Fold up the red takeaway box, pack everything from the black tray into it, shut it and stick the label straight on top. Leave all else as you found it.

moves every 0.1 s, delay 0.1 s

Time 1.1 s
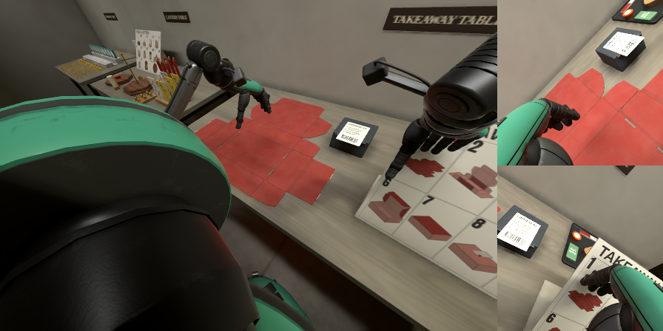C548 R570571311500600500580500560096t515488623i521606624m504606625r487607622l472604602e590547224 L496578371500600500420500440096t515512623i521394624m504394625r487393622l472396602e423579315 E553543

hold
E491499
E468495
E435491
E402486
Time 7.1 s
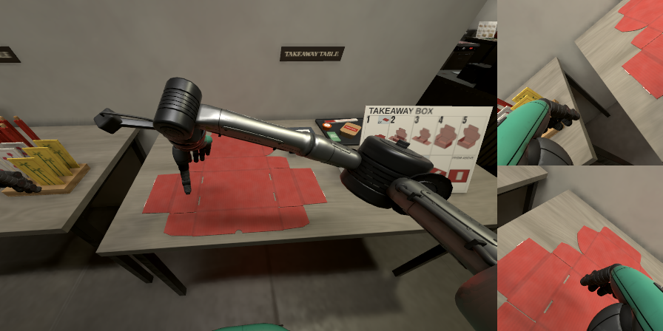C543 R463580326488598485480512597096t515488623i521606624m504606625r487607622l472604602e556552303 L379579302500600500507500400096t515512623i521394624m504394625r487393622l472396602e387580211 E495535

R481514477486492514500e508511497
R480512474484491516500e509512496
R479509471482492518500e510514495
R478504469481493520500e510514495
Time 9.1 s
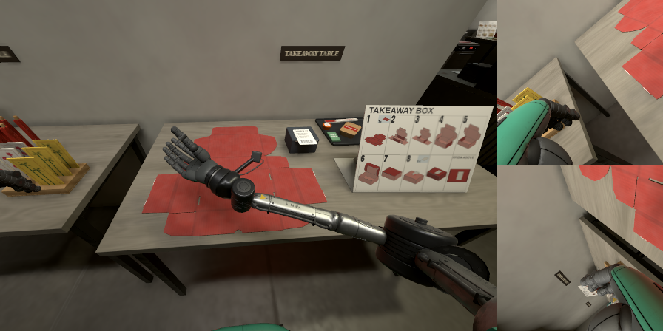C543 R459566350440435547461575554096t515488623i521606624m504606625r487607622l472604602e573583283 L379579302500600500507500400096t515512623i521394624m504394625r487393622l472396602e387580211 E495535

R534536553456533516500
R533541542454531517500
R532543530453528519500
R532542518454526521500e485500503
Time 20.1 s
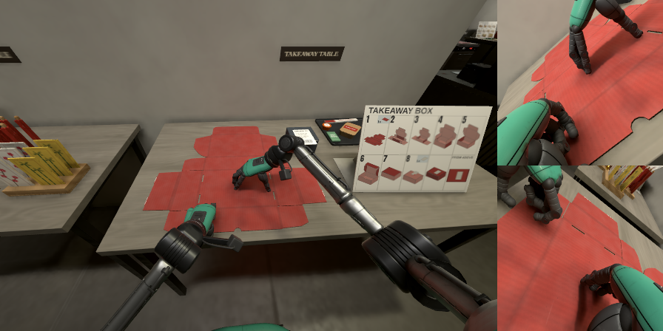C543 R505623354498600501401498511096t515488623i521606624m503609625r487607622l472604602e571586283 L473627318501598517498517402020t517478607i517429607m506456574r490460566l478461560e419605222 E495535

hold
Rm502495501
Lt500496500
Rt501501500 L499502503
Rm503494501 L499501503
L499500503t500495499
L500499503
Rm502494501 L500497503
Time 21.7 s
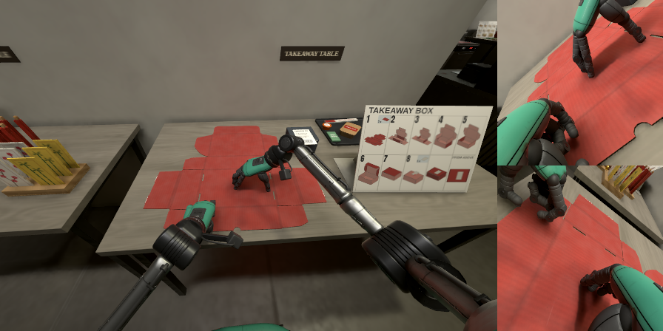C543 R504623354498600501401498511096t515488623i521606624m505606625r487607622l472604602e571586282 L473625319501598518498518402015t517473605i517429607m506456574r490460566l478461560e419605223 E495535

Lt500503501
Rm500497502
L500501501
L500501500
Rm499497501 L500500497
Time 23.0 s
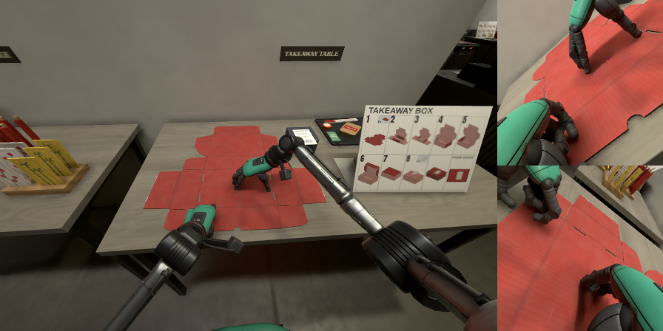C543 R505623354498600501401498511096t515488623i521606624m504606626r487607622l472604602e571586282 L473627318501598518498518402018t517476606i517429607m506456574r490460566l478461560e419605222 E495535

L500501505
L499501505
L499500505
L500498504
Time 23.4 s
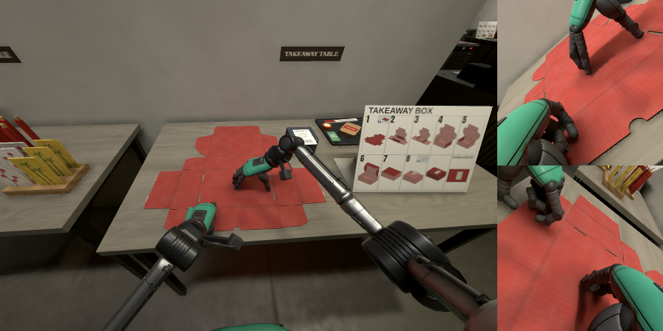C543 R505623354498600501401498511096t515488623i521606624m504606626r487607622l472604602e571586283 L473627319501598517498518402019t517477607i517429607m506456574r490460566l478461560e419605223 E495535

Rm500498500 L500496503
L500494503
Rt499501500 L500494503
L500494502
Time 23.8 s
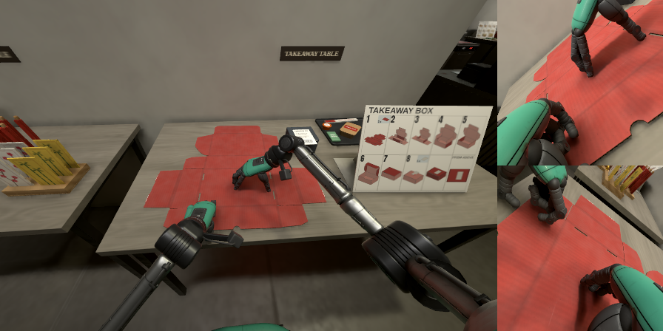C543 R505623354498600501401498511096t515488623i521606624m503607625r487607622l472604602e571586282 L473625320501598518498518402019t517477607i517429607m506456574r490460566l478461560e420605224 E495535

L500494502
Rm501498502 L500495501
L500495501
L499495502
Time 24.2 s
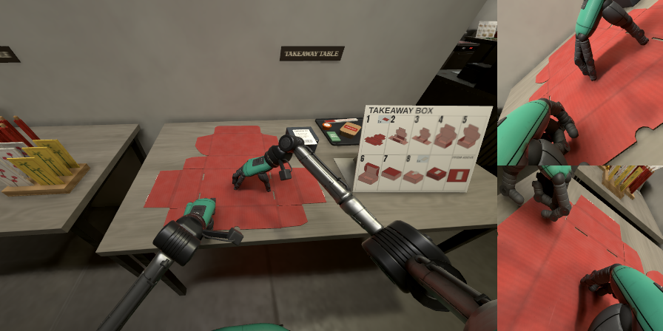C543 R505623354498600501401498511096t515488623i521606624m504607625r487607622l472604602e571586282 L473623320501598518498518402019t517477606i517429607m506456574r490460566l478461560e420605225 E495535

Rm501497501 L499495503
L499495502
L500496502
L500497502
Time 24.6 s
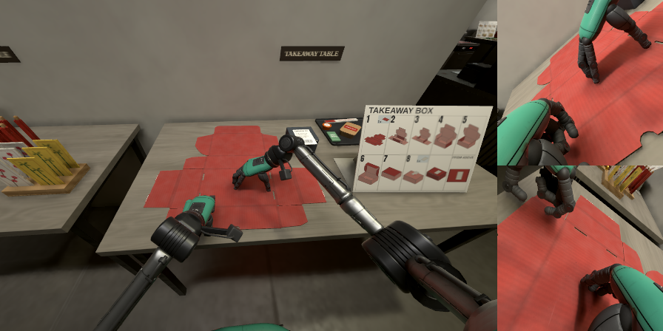C543 R505623354498600501401498511096t515488623i521606624m504607625r487607622l472604602e571586282 L473621321501598518498518402019t517477606i517429607m506456574r490460566l478461560e420605226 E495535

L500498501
Rt501500500
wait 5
Rt500501500
hold
Rt500502500
Rt500504501m501497502
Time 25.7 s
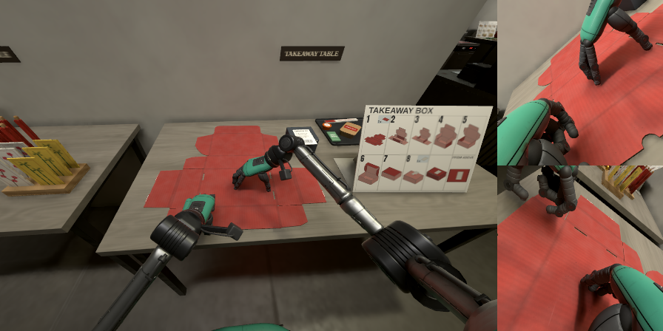C543 R505623354498600501401498511096t515491623i521606624m504606626r487607622l472604602e571586282 L473620321501598518498518402019t517477606i517429607m506456574r490460566l478461560e420605226 E495535

hold
hold
hold
Rm501497501
hold
hold
Rt501501500
hold
Rm501497500
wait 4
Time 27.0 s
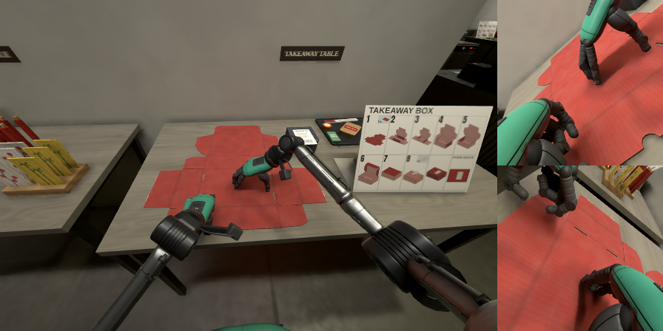C543 R505623354498600501401498511096t516492623i521606624m504607625r487607622l472604602e571585282 L473620321501598518498518402019t517477606i517429607m506456574r490460566l478461560e420605226 E495535

hold
hold
Rm501497502
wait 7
R501506499499499497500t500501500 L500502499
R501507499499499496500 L500505496
Rm501496501 L500507493
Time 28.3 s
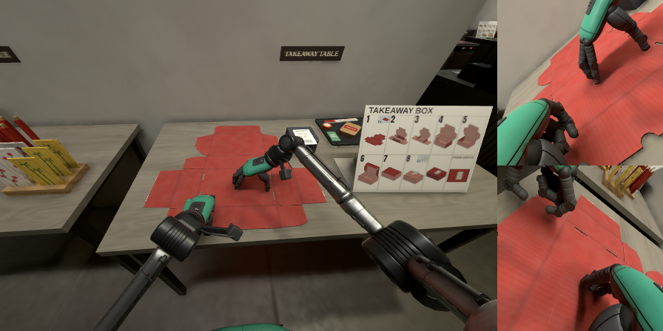C543 R505623354498600501401498511096t516492623i521606624m504607625r487607622l472604602e571585282 L473621321501598518498518402019t517477606i517429607m506456574r490460566l478461560e420605226 E495535

Rt499497500 L500509492
Rt499496500 L501510492e495498492
Rt499496500 L501510493
L501508497
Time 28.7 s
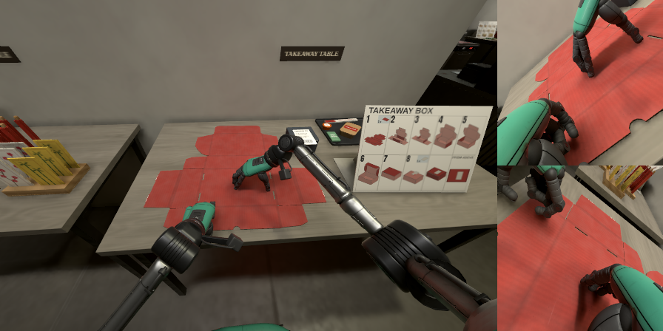C543 R505623354499600502401499511096t515489623i521606624m504607625r487607622l472604602e571585282 L473625317501598518498518402019t517477606i517429607m506456574r490460566l478461560e419604222 E495535

Rt500499500 L500507500
L500505500
L500504500
L500503501
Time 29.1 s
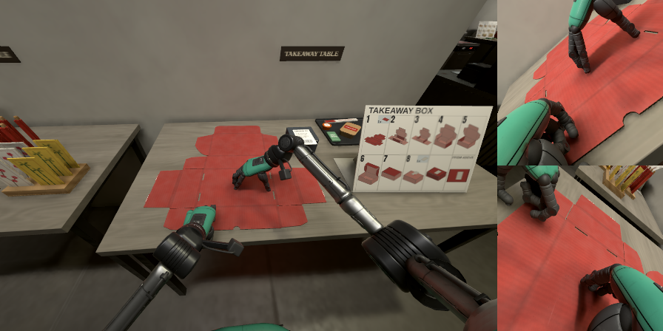C543 R505623354499600502401499511096t515488623i521606624m504607625r487607622l472604602e571585282 L473627316501598518498518402018t517477606i517429607m506456574r490460566l478461560e418604221 E495535

L500502502
L499502504
L499501504
L499501504t500501501
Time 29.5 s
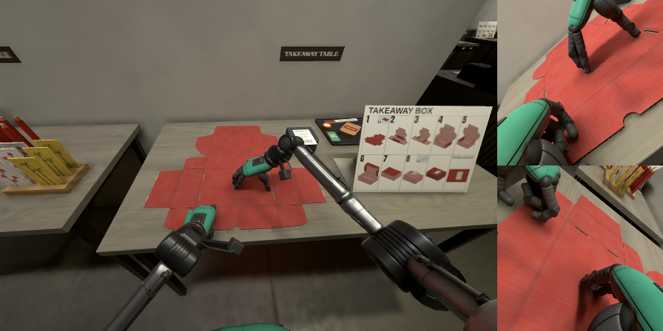C543 R505623354499600502401499511096t515488623i521606624m504607625r487607622l472604602e571585283 L473627317501598518498518402018t517476606i517429607m506456574r490460566l478461560e418604221 E495535

L499501505
L499501505
L500501505
L500501504
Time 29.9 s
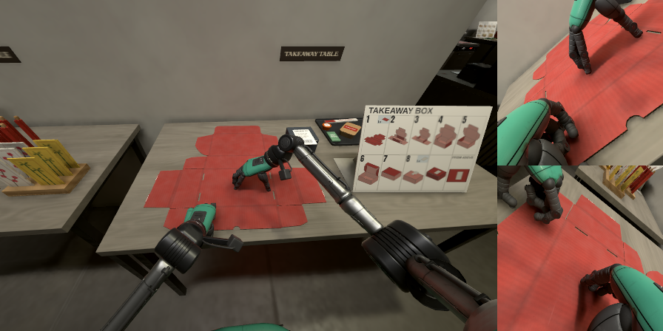C543 R505623354499600502401499511096t515488623i521606624m504607625r487607622l472604602e571585283 L473627319501598518498518402019t517477606i517429607m506456574r490460566l478461560e419605223 E495535

L500501503
Rm501495502
hold
hold
R501507499498500498500
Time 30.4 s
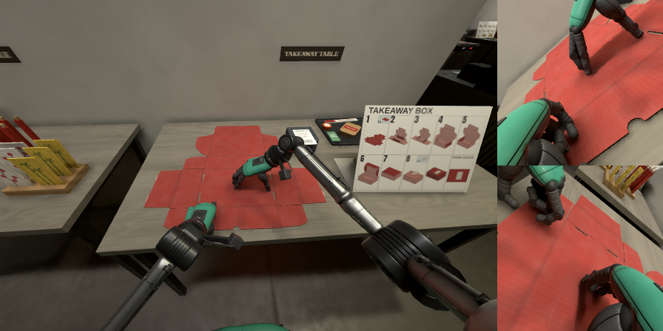C543 R505623354499600502401498511096t515488623i521606624m504607625r487607622l472604602e571585283 L473627319501598518498518402019t517477607i517429607m506456574r490460566l478461560e419605223 E495535

R502508499498500500500
R502508499499500500500
R502508499499500500500
R502508499499499500500
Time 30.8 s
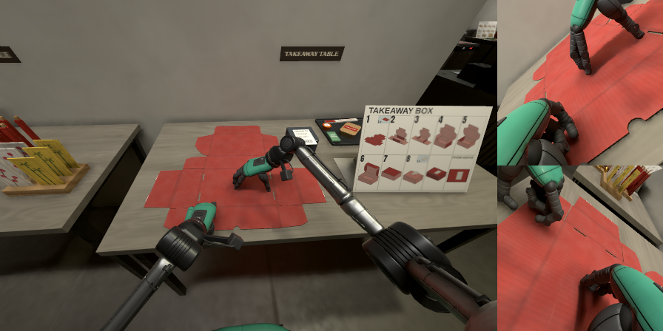C543 R505623354496600501401496511096t515487623i521606624m504606626r487607622l472604602e571586282 L473627319501598518498518402019t517477607i517429607m506456574r490460566l478461560e419605223 E495535

Rm501496501 L500501502
L500501503
Rt501502501 L499501503t500499500
hold
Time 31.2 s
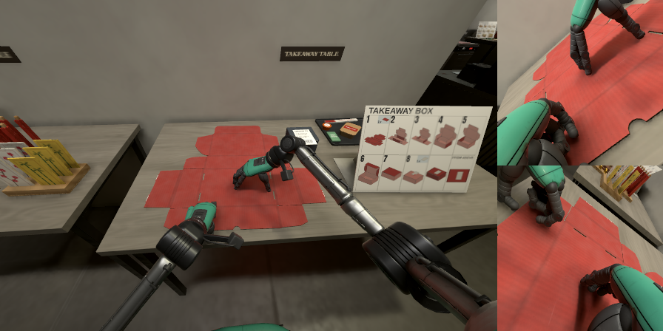C543 R505623354496600501401496511096t515487623i521606624m504606626r487607622l472604602e571586282 L473627320501598517498518402019t517477607i517429607m506456574r490460566l478461560e419605223 E495535

Rm501497500 Lt499499500
L500500502
L500499503
R501508499499500500500 L500497503
L499496502t499498499
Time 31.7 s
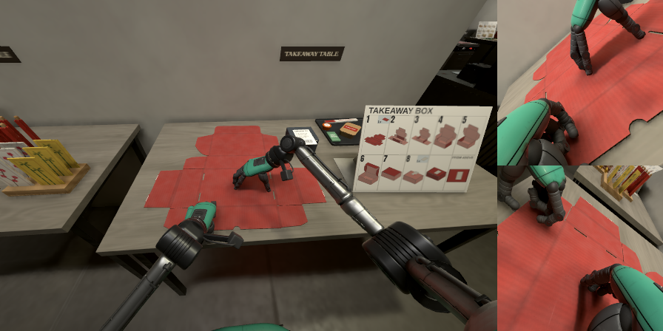C543 R505624354496600501401496511096t515487623i521606624m504606625r487607622l472604602e571586282 L473627320501598517498517402020t517478607i517429607m506456574r490460566l478461560e419605224 E495535

Rt501502501 L499495502
L500495502t499497498
Rt501503501 L500496502
L500497502
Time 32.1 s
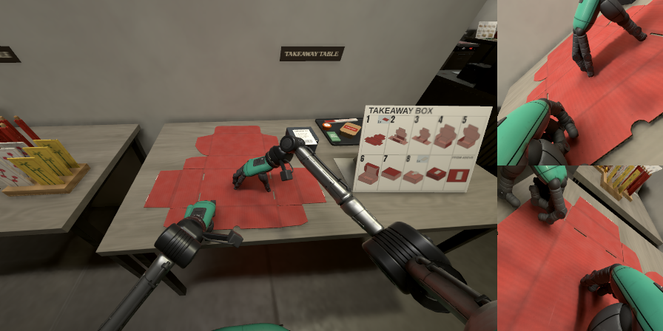C543 R505624354496600501401496511096t515487623i521606624m504606625r487607622l472604602e571586282 L473625320501598518498518402020t517478607i517429607m506456574r490460566l478461560e419605224 E495535

Lt499497499
L501499501t500500501
Rm500498501 Lt501501501
hold
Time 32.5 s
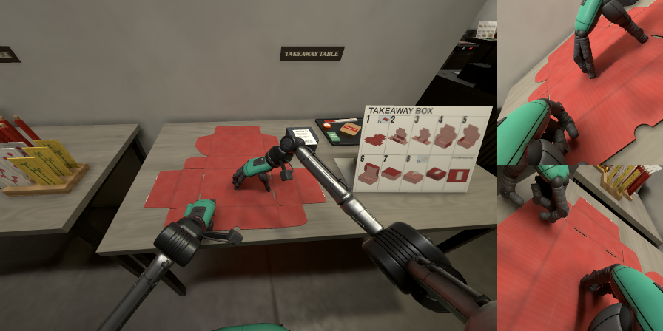C543 R505624354496600501401496511096t515487623i521606624m504606625r487607622l472604602e571586282 L473625320501598518498518402018t517476606i517429607m506456574r490460566l478461560e419605224 E495535

Rt501504501
R502508499
L500500499
R502507499499500499500 L500499495502500500500
R501507498 L499498492504500500500
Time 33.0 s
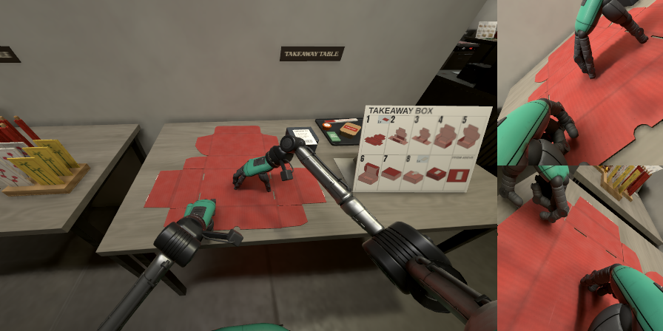C543 R505623354496600501401496511096t515487623i521606624m504606625r487607622l472604602e571586282 L473625320501598518498518402018t517476607i517429607m506456574r490460566l478461560e419605224 E495535

R501506496499500499500 L499497489505500500500
R501506494499499499500 L500496487506500500500
R501506491t502504501 L500497487506500500500
R502506488t504504501 L499498486506500500500
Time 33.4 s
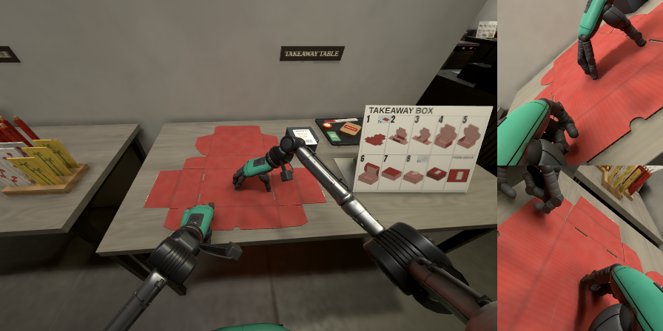C543 R505623352497600502401497510096t513488623i521606624m503607625r487607622l472604602e572586281 L473623315501596526498526404018t517476607i517429607m506456574r490460566l478461560e416603215 E495535

R502506487 L499498485507500500500
R502506487498499499500t506503501 L500499485507500500500
R502506487t507503501m502496500 L501500485506500500500e492492481
R502506488 L500501485506500500500
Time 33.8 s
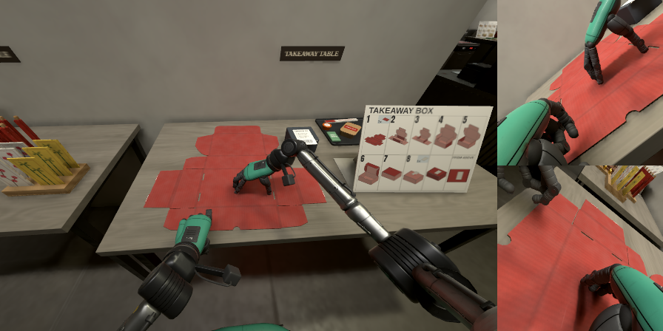C543 R505623349497600501401497510096t513490623i521606624m503607625r487607622l472604602e574588279 L472622309501594535498535406018t517476607i517429607m506456574r490460566l478461560e414601208 E495535

R503507488499499499500t506501500 L500500485506500500500
R502507488t506501500 L500500484506500500500
R502507488t506501500m502498501 L500500485506500500500
R502507488 L500502486506500500500
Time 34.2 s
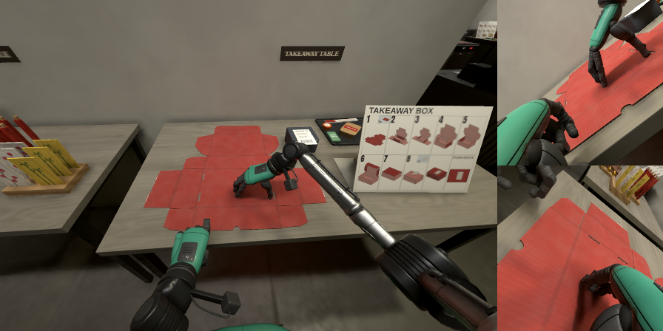C543 R506623344498600501400498509096t515491623i521606624m504606625r487607622l472604602e577589276 L472622302502590544498544410018t517476607i517429607m506456574r490460566l478461560e410595197 E495535

R502507488 L499504488507499500500
R502507488499499500500 L499508490507499500500
R502507488t506501501m502497502 L500513493506500500500
R502507489 L501515495505500500500
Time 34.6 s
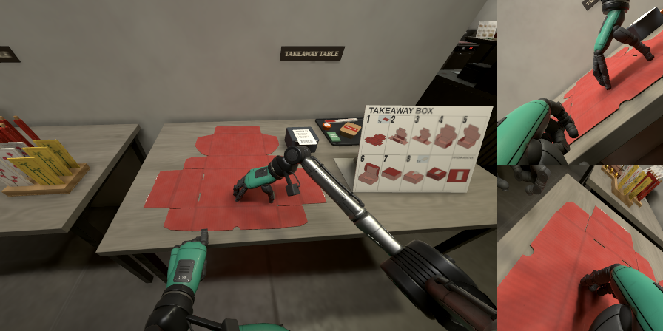C543 R506623340498600502400498508096t515491623i521606624m504606625r487607622l472604602e579590273 L472624297501585553498553415018t517476607i517429607m506456574r490460566l478461560e410592190 E495535

R501507491 L500511497504500500500
R501507494t504502500m501497501 L500507498
R501507496498499499500 L500503499501500500500
hold
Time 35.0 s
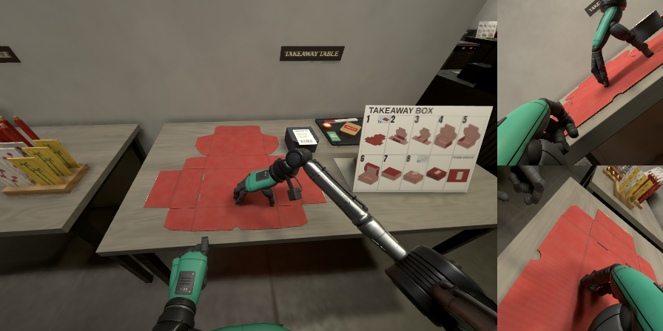C543 R506623338497600502400497508096t517490623i521606624m504607626r487607622l472604602e580591272 L472628296501582557498557418018t517476607i517429607m506456574r490460566l478461560e411591188 E495535

Rt504502500
Rm502496501
Rt502502500
Rm502495501
hold
Rt501502501
hold
Rm502495501
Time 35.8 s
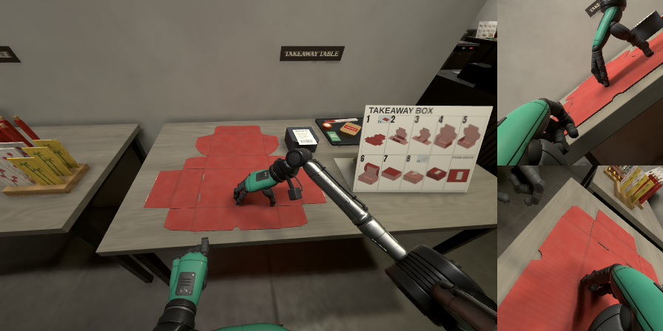C543 R507623338497600501400497507096t517489623i521606624m504607625r487607622l472604602e580591272 L472628296501582557498557418018t517476607i517429607m506456574r490460566l478461560e411591188 E495535

Rt501502500m502495501
Rt500503500
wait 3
Rt500502501
Rt499502501m502494502
hold
hold
Rt499503500
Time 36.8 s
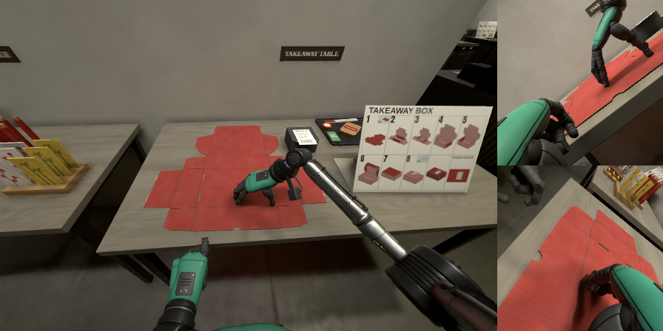C543 R506623338497600501400497508096t516489622i521606624m504606626r487607622l472604602e580591272 L472628296501582557498557418018t517476607i517429607m506456574r490460566l478461560e411591188 E495535

hold
hold
Rt498503500
Rm503494501
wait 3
Rm502494501
hold
hold
Rt498502501
Rm501495501
Rm501495501
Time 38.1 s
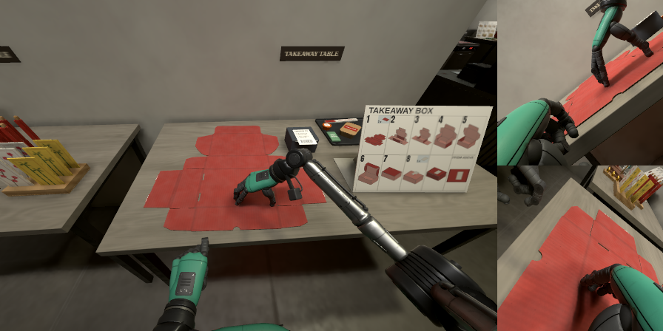C543 R506623338497600501400497508096t516489622i521606624m505606625r487607622l472604602e580591272 L472628296501582557498557418018t517476607i517429607m506456574r490460566l478461560e411591188 E495535

Rt498503500
hold
Rm501496501
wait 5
Rm500496502
hold
hold
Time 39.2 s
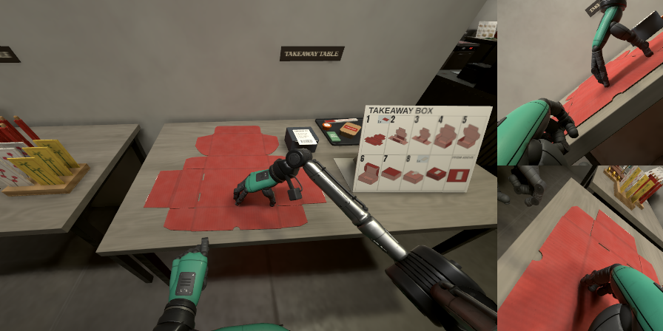C543 R506623337497600501400497507096t515490622i521606624m504606625r487607622l472604602e580591272 L472628296501582557498557418018t517476607i517429607m506456574r490460566l478461560e411591188 E495535

hold
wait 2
R500504499 L500498501e502498498
R500496499m501496501e501489499 L500490502e512492489
R500486499500500499500t499501501e501479499 L500481501501500500500e522484481
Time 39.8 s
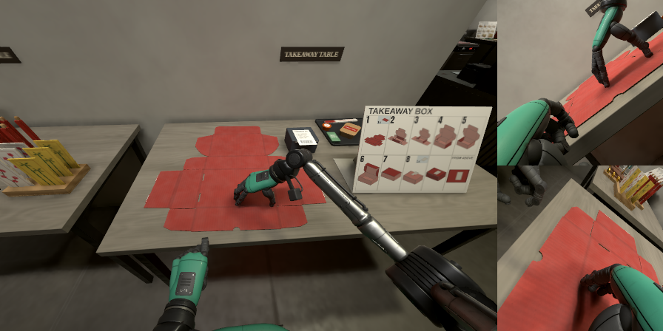C543 R506624337497600501400497507096t514492622i521606624m504606626r487607622l472604602e580591272 L472628296501582557498557418018t517476607i517429607m506456574r490460566l478461560e411592188 E495535

R500475500t501497501m500499500e500473499 L500475499e525479479
R501472499t501496501m499503499e499473499 L500474498e526478480
R500477499m499504499e498475498 L500478499e524479484
R500481500e498476498 L500480501e524479485
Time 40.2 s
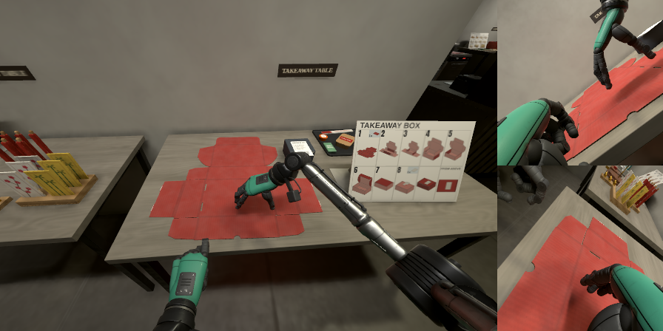C540 R506624342498600501400498507096t514488623i521606624m504604626r487607622l472604602e580591276 L472627301501581558498558419018t517476607i517429607m506456574r490460566l478461560e421594184 E495535

R500485500e497477497 L500483501e528479485
R500492500e496482496 L500490499499500500500e532480485
R500498499499500500500 L500498499e526488489
hold
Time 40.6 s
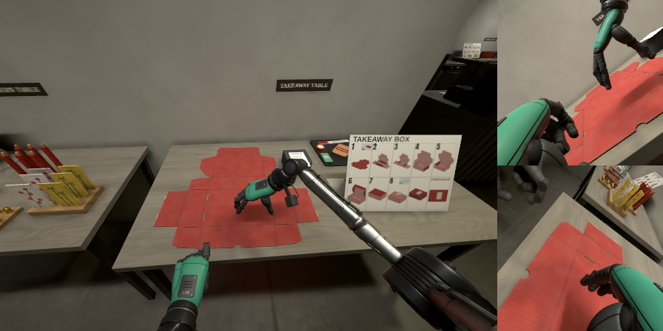C539 R506628345498600500400498507096t515488623i521606624m504606626r487607622l472604602e578590278 L471631304501582557498557418018t517476607i517429607m506456574r490460566l478461560e435594180 E495535

hold
hold
hold
R506499504500504500500 L495499508498500500500
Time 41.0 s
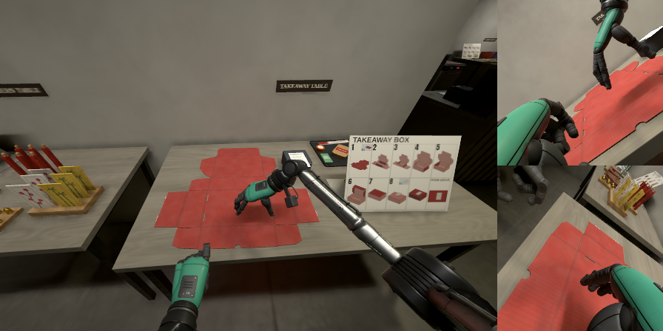C539 R506628344498600500400498507096t515488623i521606624m504606626r487607622l472604602e578590278 L472631304501582557498557418018t517476607i517429607m506456574r490460566l478461560e436593179 E495535

R512500508500508499500 L488500519495501500500
R517501512499512498500 L482501529491501500500
R520502515498515498500 L478502535489501501500
R522502516498517498500 L477502537489502501500
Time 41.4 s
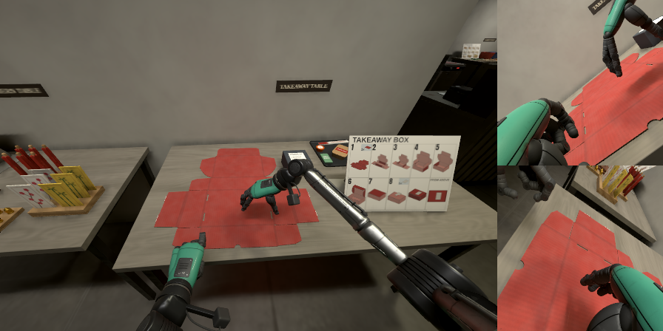C539 R513628349500600498403500524096t515488623i521606624m504606626r487607622l472604602e581590277 L465632315501588548497548412018t517476607i517429607m506456574r490460566l478461560e422600196 E495535

R522502515498517497500 L476501537489502500500
R523501514498517497500 L476500537489501500500
R523501514499516498500 L477500537489501501500
R523501515499516498500 L477501538488501501500
